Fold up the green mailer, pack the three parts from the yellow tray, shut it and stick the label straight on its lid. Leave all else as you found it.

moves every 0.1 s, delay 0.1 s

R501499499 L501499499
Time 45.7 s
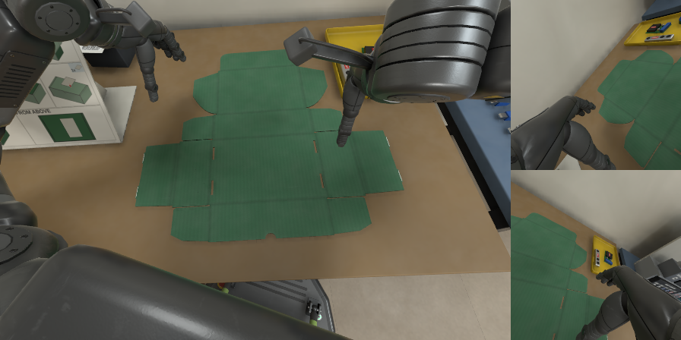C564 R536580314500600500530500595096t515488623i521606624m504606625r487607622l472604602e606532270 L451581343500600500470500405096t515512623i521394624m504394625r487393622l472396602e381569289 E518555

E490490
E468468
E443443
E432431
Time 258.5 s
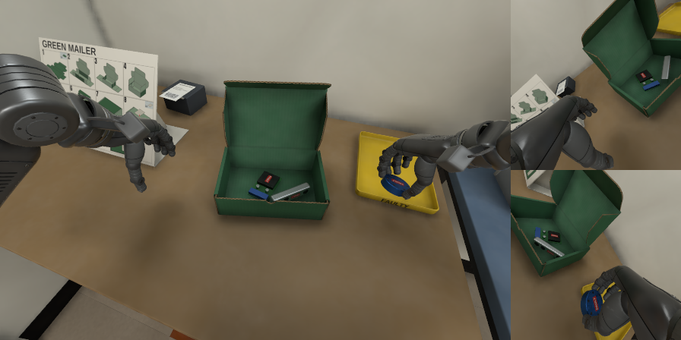C547 R570589323500600500468500595046t516514624i521574626m504576625r488569622l473570609e633562247 L452580326500600500473499404083t515502624i521404625m504404625r488403621l472403606e386577276 E500537

R447498492500510501500
R446498499500510500500
R445498503499509500500e456506559
R444498504499509500500e451503556
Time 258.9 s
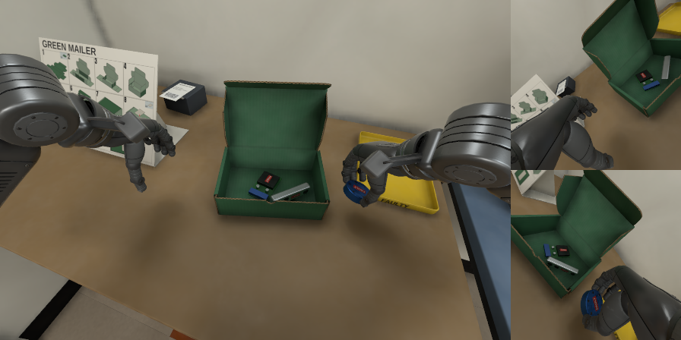C547 R549589320500600500482500598046t516514624i521574626m504576625r488569622l473570609e623567267 L452580326500600500473499404083t515502624i521404625m504404625r488403621l472403606e387577276 E500537

R445498504500509500500e448501550
R446499504501509500500e446493544
R448499509500509500500e450479537
R450499516500509500500e450474532
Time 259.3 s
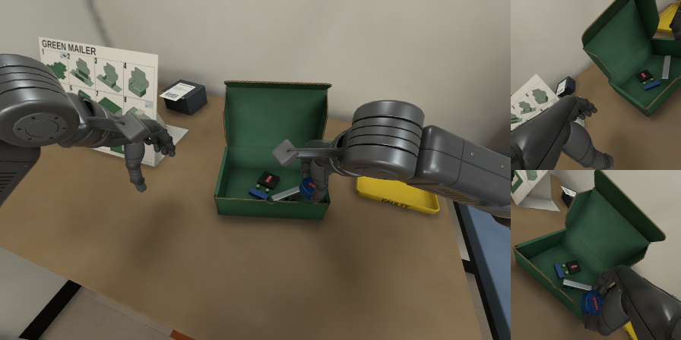C547 R526589322500600500494500600046t516514624i521574626m504576625r488569622l473570609e602566287 L452581326500600500473499404083t515502624i521404625m504404625r488403621l472403606e387577276 E500537

R453500525500509500500e449482526
R457502530501509500500e450493520
R458501533501509500500
R460503533501508500500e453491512
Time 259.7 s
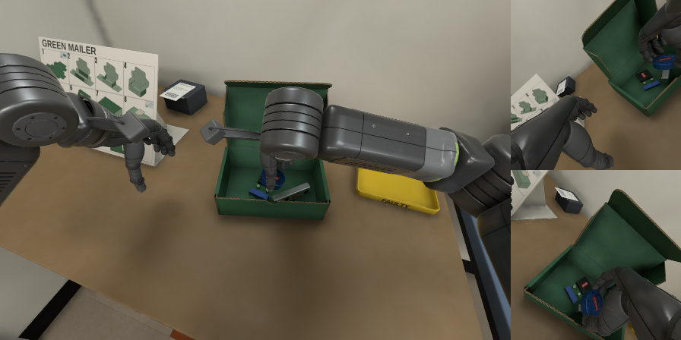C547 R509590330500600499506501600046t516514624i521574626m504576625r488569622l473570609e582559299 L452580326500600500473499404083t515502624i521404625m504404625r488403621l472403606e387577276 E500537

R465512531500507501500e460490508
R473524528501506501500e468500504
R485538520e481516501
R496546512e493524499
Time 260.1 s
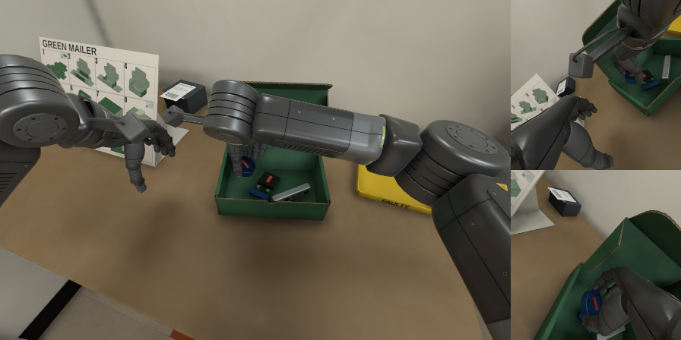C547 R492595344500600499518501598046t516514624i521574626m504576625r488569622l473570609e565557303 L452581326500600500473500404083t515502624i521404625m504404625r488403621l472403606e387577276 E500537

R502538506500500501500
R503522502
R502513499
R501512498
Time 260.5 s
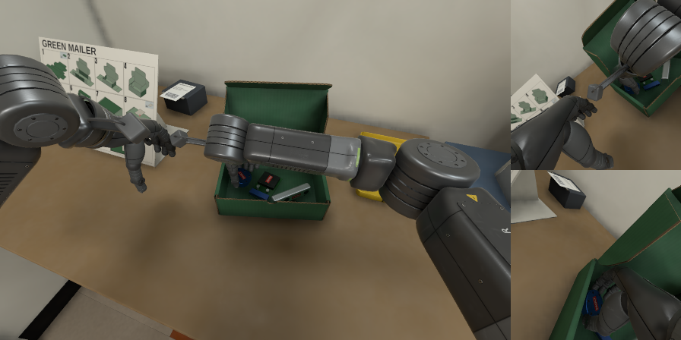C547 R491610348500600500519500598046t516514624i521574626m504576625r488569622l473570609e563564302 L452581326500600500473499404083t515502624i521404625m504404625r488403621l472403606e387577276 E500537

R501511499
R501508500
hold
hold
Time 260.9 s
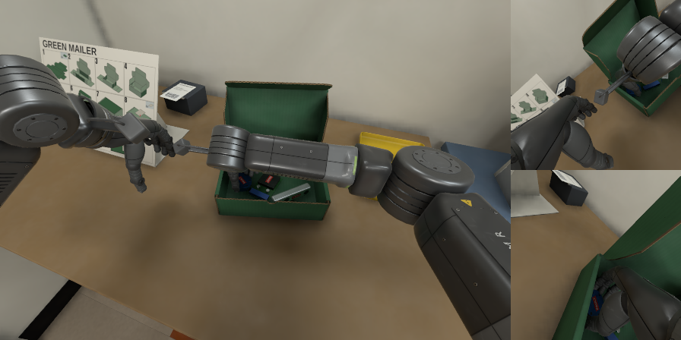C547 R491614348500600500519500598046t516514624i521574626m504576625r488569622l473570609e563567302 L452581326500600500473500404083t515502624i521404625m504404625r488403621l472403606e387577276 E500537

Rt500518497m500494499r500498499
hold
hold
R501500499t500510499i500494499m500497500r500499500
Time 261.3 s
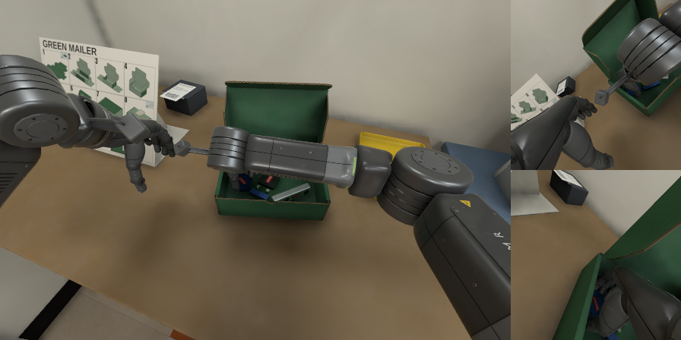C547 R491615348500600500519500598046t516514624i521574626m504576625r488568622l473570609e563567302 L452581326500600500473500404083t515502624i521404625m504404625r488403621l472403606e387577276 E500537

Rt500501500i500501500m501500500r500501500
Rt500499500m500501500r500502500l500501500
Rt500499500i500502500m500502500r500503500l500502500
R501499499t500498500i500502500m500502500r500503500l500503500
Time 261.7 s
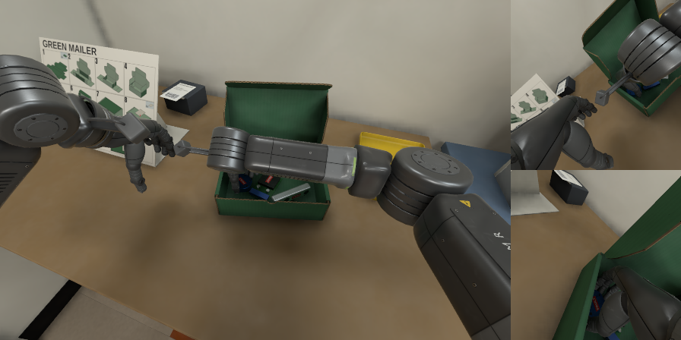C547 R491615348500600500519500598049t516512624i521575626m505577625r488569621l473570609e563567302 L452581326500600500473500404083t515502624i521404625m504404625r488403621l472403606e387577276 E500537

Rt500498500i500503500m500503500r500503500l500504500
Rt500493500i500511500m500508500r500512500l500513500
Rt500495500r500514500l500515500
Rt500498500i500507499r500513500l500512500
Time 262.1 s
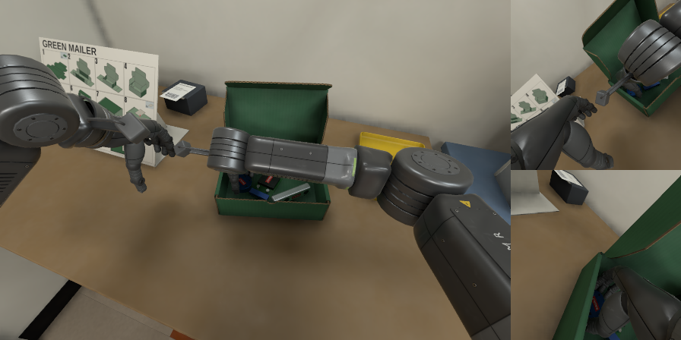C547 R491615348500600500519500598053t515510624i521578626m504580625r488572621l473574609e563567302 L452581326500600500473500404083t515502624i521404625m504404625r488403621l472403606e387577276 E500537

hold
hold
Rl500501500
R501484498
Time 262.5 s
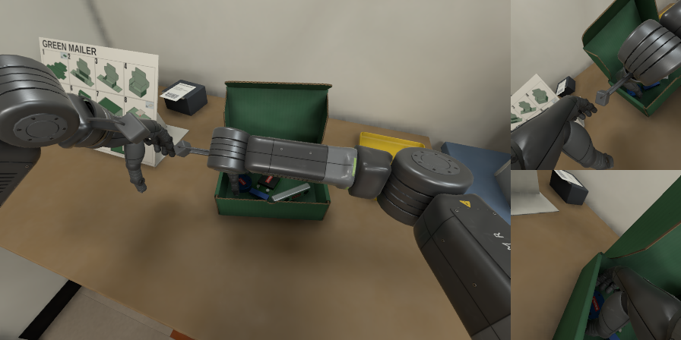C547 R491615348500600500519500598064t515507624i521586625m504586625r488587621l472588609e563567302 L452581326500600500473500404083t515502624i521404625m504404625r488403621l472403606e387577276 E500537

R501459495
R503440488e504469503
R507438477500499501500e510466502
R522452469499497504500e531468497
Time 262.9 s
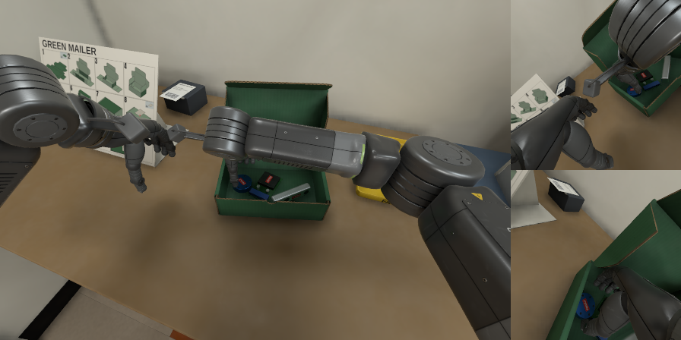C547 R491602346500600500519500598064t515507624i521586625m504586625r488587621l472589609e564561302 L452581326500600500473500404083t515502624i521404625m504404625r488403621l472403606e387577276 E500537

R542470467498495508500e558483489
R559485469498494512500e578499478
R566493471497492514500
R567496475496491515500
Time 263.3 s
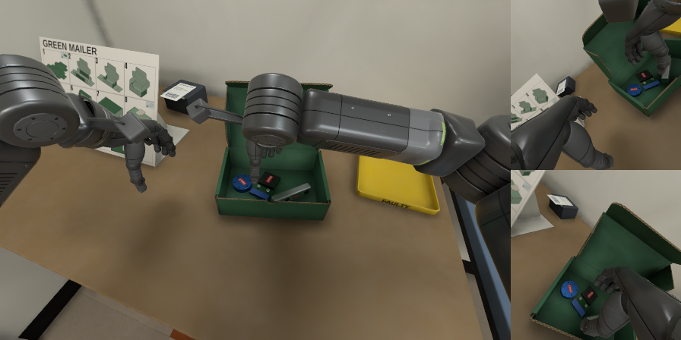C547 R505588334490599499513502599064t515507624i521586625m504586625r488587621l472589609e585553298 L452581326500600500473500404083t515502624i521404625m504404625r488403621l472403606e387577276 E500537

R569497481496489517500
R570499486496488519500
R572499489496488520500
R571499490496488521500
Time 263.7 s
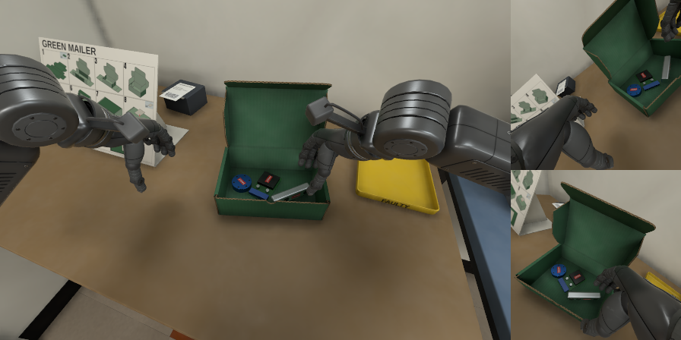C547 R531586325468594491497508600064t515507624i521586625m504586625r488587621l472589609e618560274 L452580326500600500473500404083t515502624i521404625m504404625r488403621l472403606e387577276 E500537

R571499491496488521500
R556498493498491517500
R529498497
R507499499
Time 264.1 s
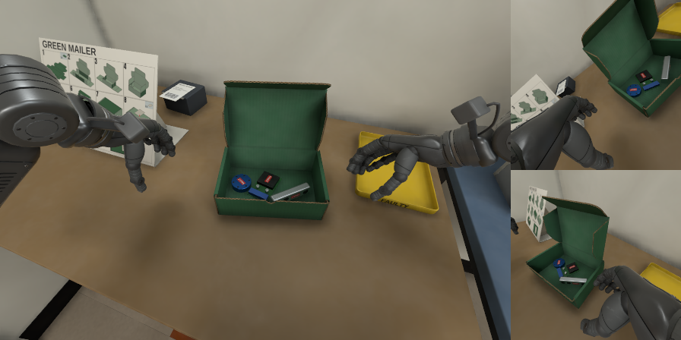C547 R557586321446582481479509597064t515507624i521586625m504586625r488587621l472589609e634560244 L452580326500600500473500404083t515502624i521404625m504404625r488403621l472403606e386577276 E500537

R499500499499499500500
hold
hold
hold
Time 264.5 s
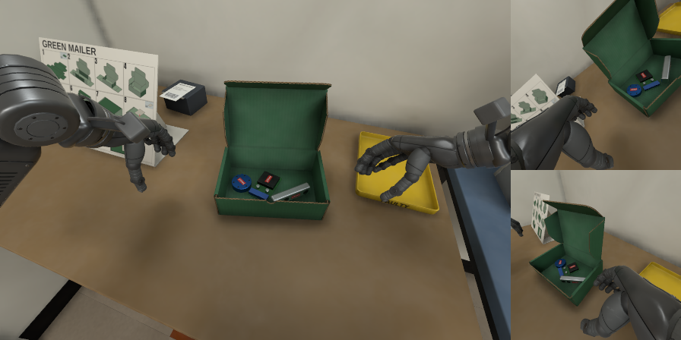C547 R559586321444580479477509597064t515507624i521586625m504586625r488587621l472589609e634560243 L452581326500600500473499404083t515502624i521404625m504404625r488403621l472403606e387577276 E500537

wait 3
R500499499
hold
hold
R499503518499495509500t500495500i500505500m500506500r500506500l500504499 L521490499t500495500i500505500m500506500r500506500l500502501e509485515
R498507538497489518500t500489500i500511500m500511500r500511500l500509497 L542480498501500500500t500489500i500511500m500512500r500512500l500507503e519468530
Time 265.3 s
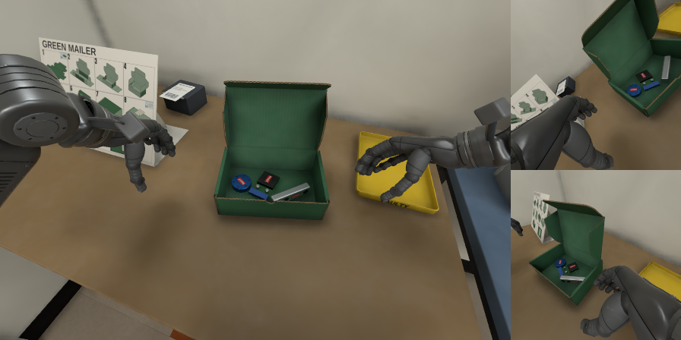C547 R559586321444580479476509597064t515507624i521587625m504586625r488587621l472589609e635560243 L452580326500600499474499404083t515502624i521404625m504404625r488404621l472403606e387577276 E500537

R499511549496486523500t500484500i500512501m500516500r500514500l500512495 L555475499502499500500t500489500i500512500m500512500r500513500l500508503e526458536
R498512549496487523500t500485498i500514499m500515500r500512500l500511494 L555476499502499499500t500489500i500511500m500512500r500512500l500511502e530457533
R494516548498489519500 L553475498t500497500i500501500m500501500r500505500l500508501e534457529
R488523546499492514500r500506500 L552474497502500499500t501484499i500508500m500504500r500504500l500507500e538459526
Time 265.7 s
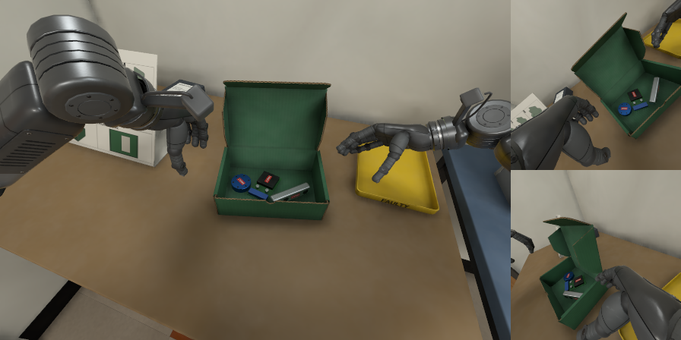C547 R558590340427558463457504590096t515491623i521603625m504604626r488602622l473601604e626570259 L474571326500600502474502403056t515489625i521418626m504418625r488419621l473414610e396562288 E500537

R482530543499496508500 L552473499502500499500t500498500i500503500l500502500e542458522
R479534536i500501500 L551473503502499499500i500501500m500501500r500501500l500502500e544463518
R476527519 L549470508t499504500i500500499m500502500e547469515
R476517503 L548469513502500499500i500501500e548474512
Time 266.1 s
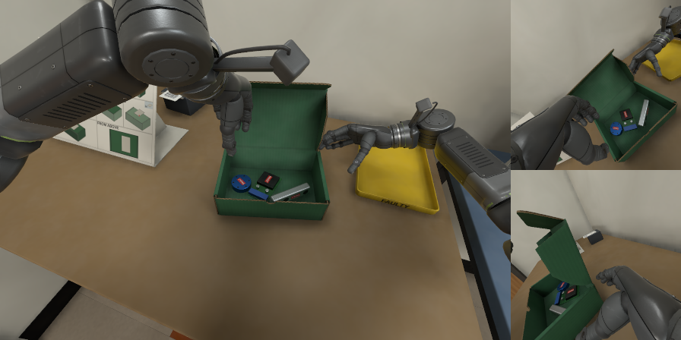C547 R551602356424549457451500587096t515488623i521606624m504606625r488607622l473601604e609579278 L495560327500600504475504403050t515485625i521420626m504420625r488421621l473418609e413545298 E500537

R480509494501501499500 L545468516502500499500i500501500e545474507
R483506493 L545468518e544466501
R490502496 L542469524502500499500e543469498
L538474531e544477497
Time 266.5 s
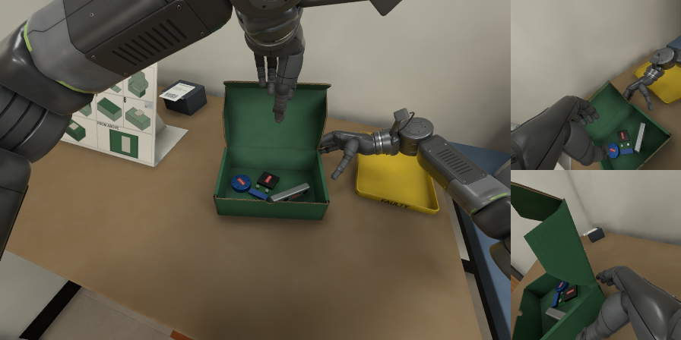C547 R543606355424550458452500587096t515488623i521606624m504606625r488607622l473601604e606583278 L514548334501600505475505403049t515485624i521421625m504421625r488421621l472419609e432533301 E500537

L528487541
L518498551
L508509557e527504500
L504511556e524497496
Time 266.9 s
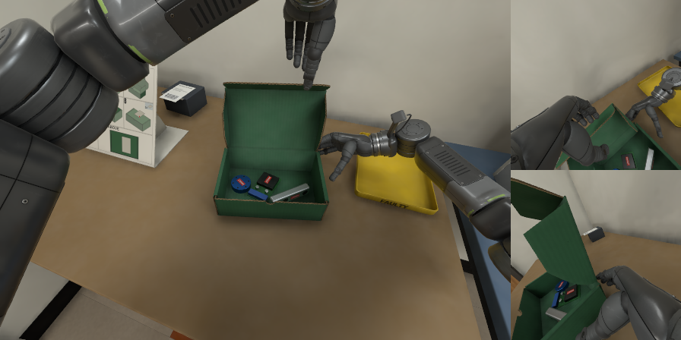C547 R543607355424550458452500588096t515488623i521606624m504606625r488607622l473601604e606583279 L525544349501600505475505403049t515485624i521421625m504421625r488421621l472419609e448528300 E500537

L502509548e525491494
L502506537e525494494
L500503521502499499500e517498497
L498502508e506502500
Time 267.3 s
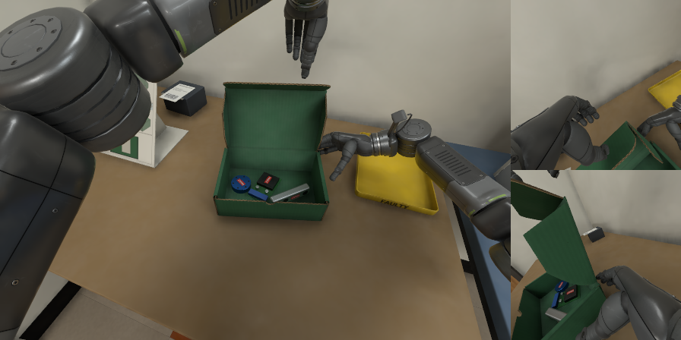C547 R543607355424550458452500588096t515488623i521606624m504606625r488607622l473601604e606583278 L528548368501600505475506403049t515485624i521421625m504421625r488421621l472419609e459525297 E500537

Le500501499
hold
hold
R499498499
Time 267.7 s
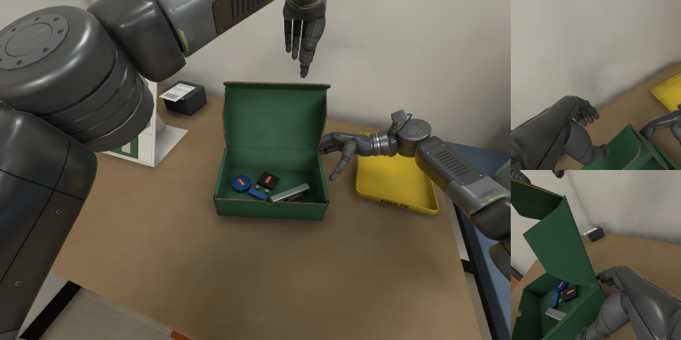C547 R543607355424550458452500588096t515488623i521606624m504606625r488607622l473601604e606583278 L527548371502600507476507403049t515485624i521421625m504421625r488421621l472419609e460525297 E500537

hold
hold
R498498499 L497498499
hold
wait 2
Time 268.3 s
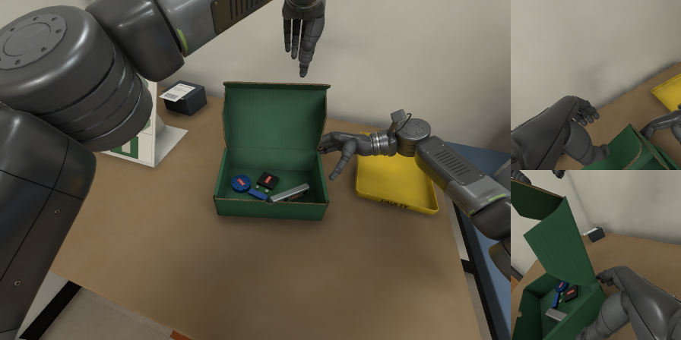C547 R542606355424550458452500588096t515488623i521606624m504606625r488607622l473602604e606583278 L527548371502600507476507403049t515485624i521421625m504421625r488421621l472419609e460525297 E500537

hold
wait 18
R496499498 L498510490498501501500
R493499496 L498520480496501501500
R491499495 L497526475495500501500
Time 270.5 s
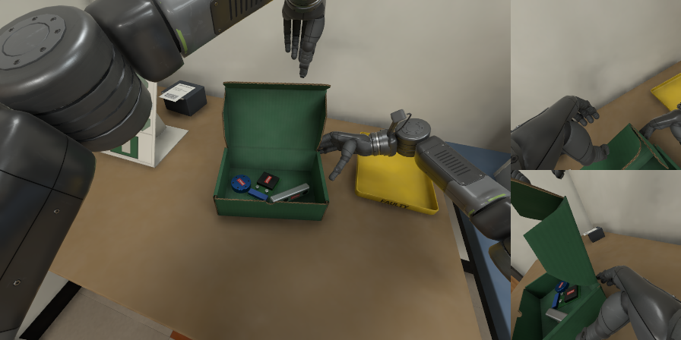C547 R542606355424550458452500588096t515488623i521606624m504606625r488607622l473603603e606583278 L527549370501600506476506403049t515485624i521421625m504421625r488421621l472419609e459525298 E500537

R492498496 L497524474496500501500
R495498497 L497525474
L497526473499500500500
L497524472e482506503
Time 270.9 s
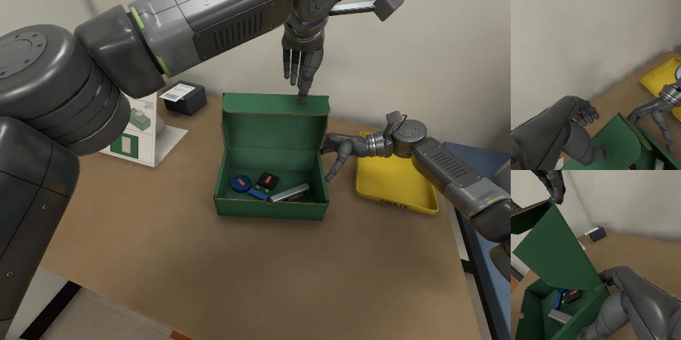C547 R539606354424550458452500588096t515488623i521606624m504606625r488607622l472603603e606583278 L526560360500600501475501403049t515485624i521421625m504421625r488421621l472419609e451529300 E500537

L497521469502500499500
L497518467506500498500
L497516466509500498500
R499498498 L496519467512500497500t501500500i500501500
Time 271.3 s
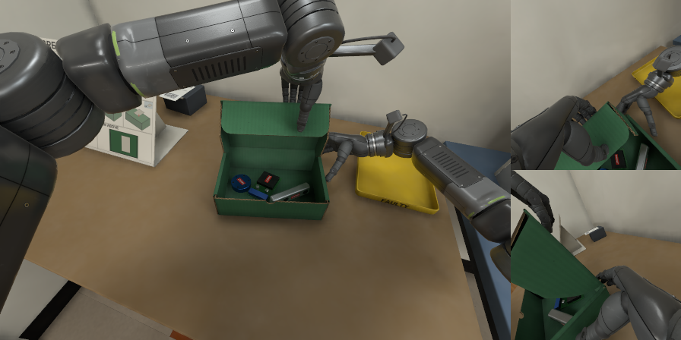C547 R539606354424550458452500588096t515488623i521606624m504606625r488607622l472603603e606583278 L525568348501600505476505403049t515485624i521421625m504421625r488421621l472419609e442530301 E500537

R499499496 L496521470515500496500
R499499495 L497522473517500496500
R499499495 L497521476517500496500i500502500e497506501
R499499496 L498520482515500496500i500503500
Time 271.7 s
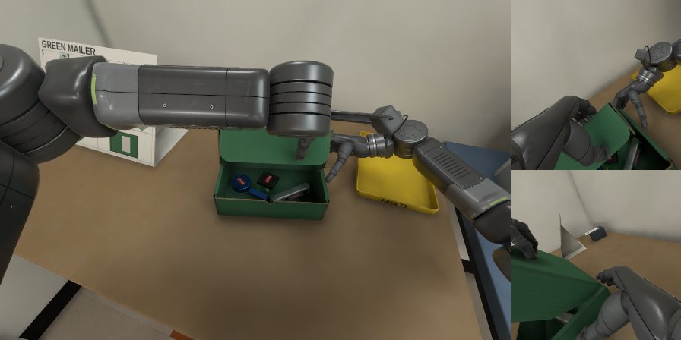C547 R539606353424550458452500588096t515488623i521606624m504606625r488607622l472603603e607584277 L524576336506597525477525406051t515486624i521420625m504421625r488421621l472419609e436533301 E500537

R499499496 L498519487513500497500i500502500r500502500l500501500
R499499497 L498520489512500497500t500493500i500503500m500501500r500505500l500505500
L498519490511500498500t500491500i500504500m500502500
L499520492
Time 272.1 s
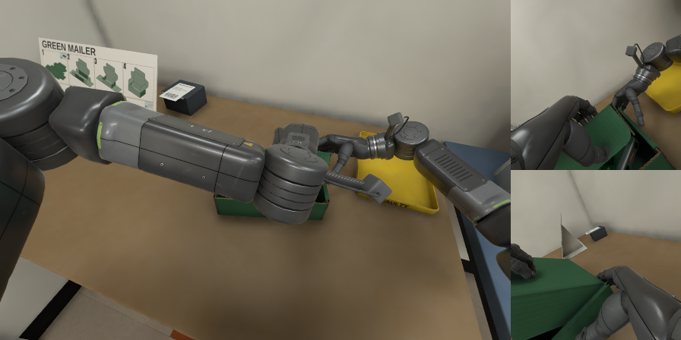C547 R539606352424550458452500588096t515488623i521606624m504606625r488607622l472603603e608584276 L524583331511590543478545413052t515488624i521420625m504421625r488422621l472420609e436537302 E500537

L499519495500500500500
L499516497495500501500e502506501
L499510499493500502500t500496499
L499505501495500502500t499497500i500501500
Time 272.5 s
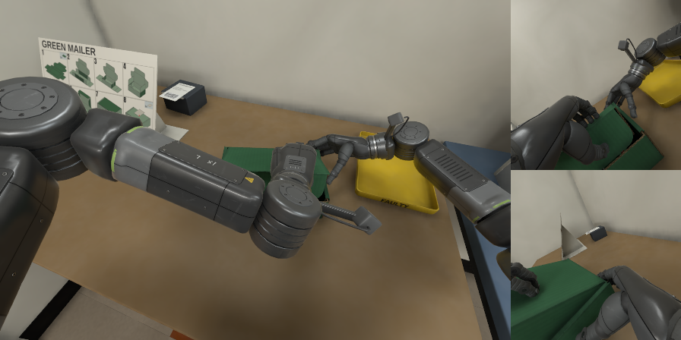C547 R539606352424550458452500588096t515488623i521607624m504606625r488607622l472603603e608584276 L524591328512588545478547414047t516484625i521422625m504422625r488425621l472424609e437542303 E500537

L499502501t499499500i500499500m500499500
hold
Ri500498501 Lt499499499i500498500
hold
Lt499500500
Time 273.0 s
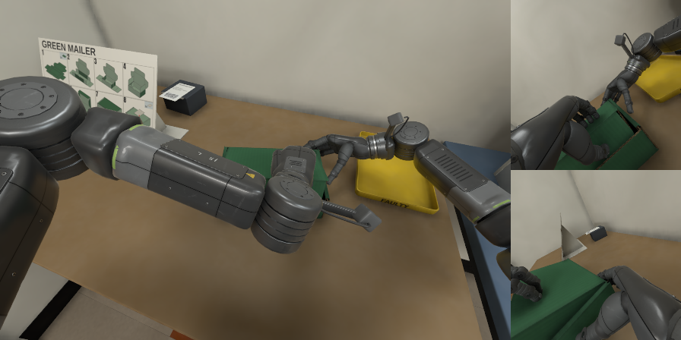C547 R539606352424550458452500588096t515488623i521607624m504606625r488607622l472603603e608584276 L524592328510590541477543412048t516485625i521421625m504421625r488425621l472424609e437541303 E500537

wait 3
Ri500498501 Lt499497500i500501500
Lm500501500
hold
hold
Ri500497501 L498501496499500500500
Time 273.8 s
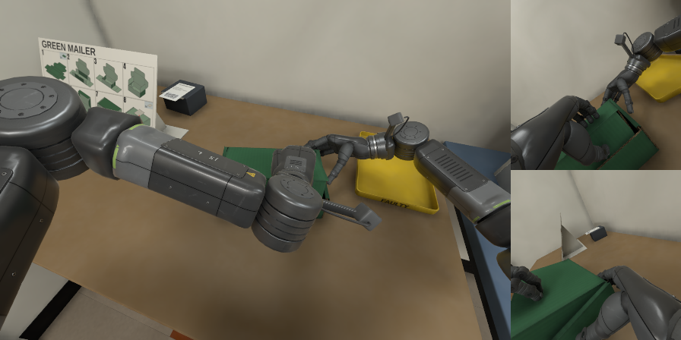C547 R539606352424550458452500588096t515488623i521606624m504606625r488607622l472603603e608584276 L524592328510591541478542412050t516486625i521421625m504422625r488425621l472424609e437541303 E500537

L497502492497499500500t500499500
L497504489497499501500t500501500i500499500m500501500
L497504488497500501500t500502500m500499500r500499500l500499500
Ri500503499 L497504488496500501500t500503500i500498500m500499500r500498500l500498500
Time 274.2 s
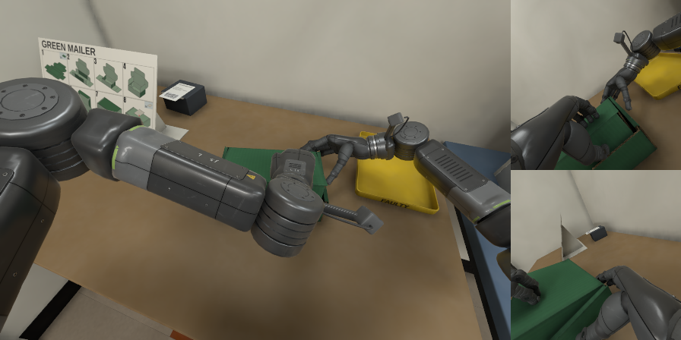C547 R539606352424550458452500588096t515488623i521602625m504606625r488607622l472603603e608584276 L523593326509592539478540411050t515485625i521420625m504420625r488425621l472424609e438542303 E500537

Ri500504499 L497503489t500504500i500498500m500498500r500496500l500496500
L498502492498500500500t500505500i500496500m500498500r500495500l500495500
L499502496499500500500t500509500i500491500m500492500r500486500l500487499
L499507498t500513500i500484499m500486499r500482500l500483497
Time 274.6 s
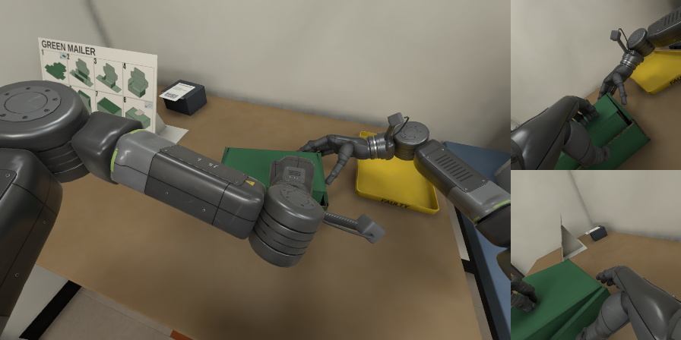C547 R539606352424550458452500588096t515488623i521605624m504606625r488607622l472603603e608584276 L522595322509593535478536410060t515490625i521416625m504415626r488421621l472419610e438543303 E500537

L499513497t500516500i499480499m500479499r500480500l500483495e504506501
L499517497t500516498m500476497r500485500l500487494e504508501
L500517497i499492498m501481497r500491500l500492496e504509501
L499515497i500496498m501488498r500496500l499495497
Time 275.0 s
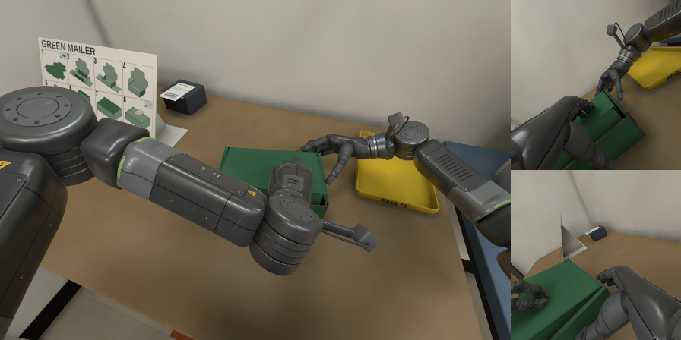C547 R539606352424550458452500588096t515488623i521605624m504606625r488607622l472603603e608584276 L522599321508593536478537410096t515507625i521394624m504394624r487399622l472401605e439545304 E500537

L499512497m500503501r500496500
L499507498t500501500m500509503
Lm499510502
Lm500505501
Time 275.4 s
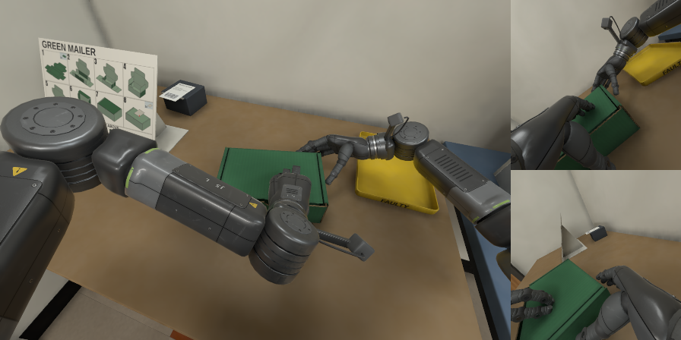C547 R539606352424550458452500588096t515488623i521605624m504606625r488607622l472603603e608584276 L522604320509593535478536409096t515512623i520393624m504390624r487393622l472399604e440548304 E500537

Li501497499m500504501
hold
Lm500504501
Li500501500
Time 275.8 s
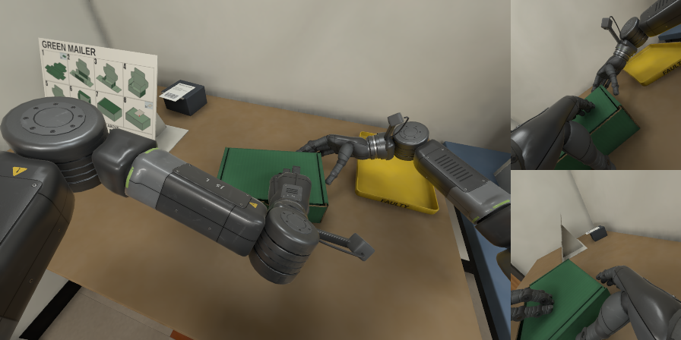C547 R539606352424550458452500588096t515488623i521605624m504606625r488607622l472603603e608584276 L522604320508593535478536409096t515512623i521391623m504392625r487393622l472399604e440548304 E500537

Li500503501m500504501
Lm500505501
hold
Lm500505501
Lm500505501
Lm500505501
Lm500505501
Lm500505501
hold
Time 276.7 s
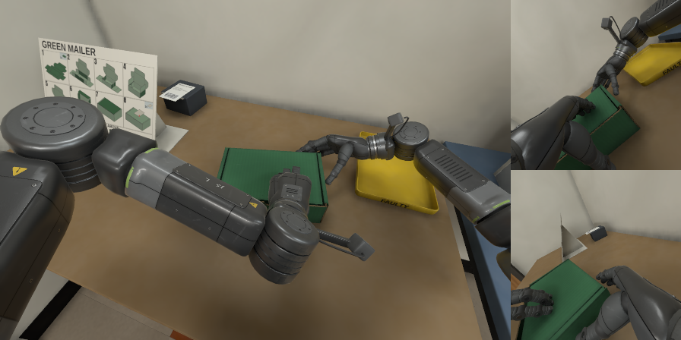C547 R539606352424550458452500588096t515488623i521605624m504606625r488607622l472603603e608584276 L522604320508593535478536409096t515512623i521394624m504393625r487393622l472399604e440548304 E500537

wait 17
Lm500504500
hold
hold
hold
Lm500503501
hold
Lm500502501
hold
hold
hold
hold
hold
hold
hold
Lm500501500
hold
hold
hold
hold
hold
hold
hold
Lm500501501
hold
Lm500500501
hold
hold
R499499498 L499501500m500501500
R499499496 L499503500
R499499495 L499504499
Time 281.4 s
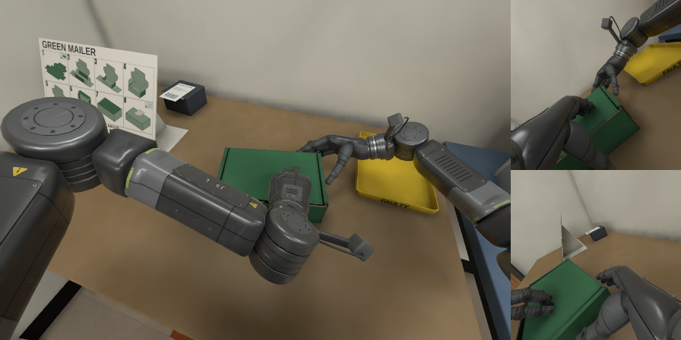C547 R539606351424550458452500588096t515488623i521605624m504606625r488607622l472603603e608584276 L522604320509593536478537410096t515512623i521394624m504394626r487393622l472398604e440548304 E500537

R499499494 L500505498m500501500
R502499489 L502504491
R506499482 L505503483
R508499477 L508502476m501505501e516502501
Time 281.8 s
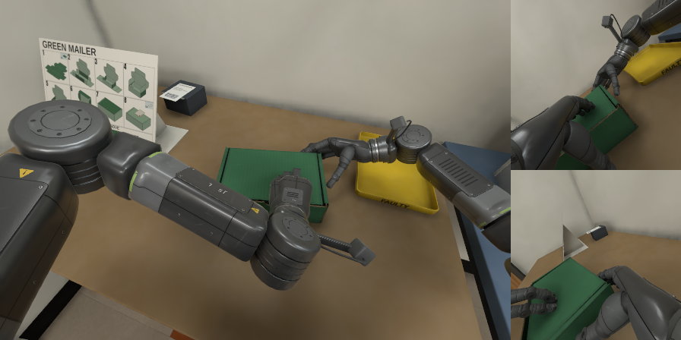C547 R539606349424550458452500588096t515488623i521607624m504606625r488607622l472603603e610584274 L523605319509593537479538410096t515512623i521393624m503390624r487393622l472398604e441549304 E500537

R508498475 L509502474i500502501e519502500
R507498475 L509502474i500503501m501507502e519503500
R506498477 L508502476m502508502
R505499481i501497501 L506502480i500503501m502508502
